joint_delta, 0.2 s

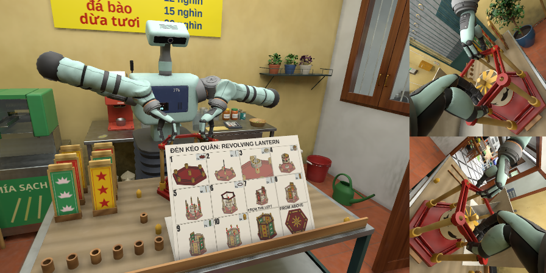R joints 103 70 -92 141 -142 61 -145, 377 -91 202, 28 -11 -95, 57 82 7, 11, tips 13 27 104, 18 50 105, 3 51 105. L joints 70 58 -52 126 97 -76 38, 397 63 204, 11 0 -99, -42 91 -5, 11, tips 13 -28 104, 17 -51 105, 3 -51 104. Torso joints 344. Base. Camera 1193 -294 510, -87 38 -33, 39 92 3

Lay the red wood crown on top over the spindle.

R495498498500491501504489t502510497i499493498m500497499 L495500499501494503499489t500492498i500505499m500504498 B500500500
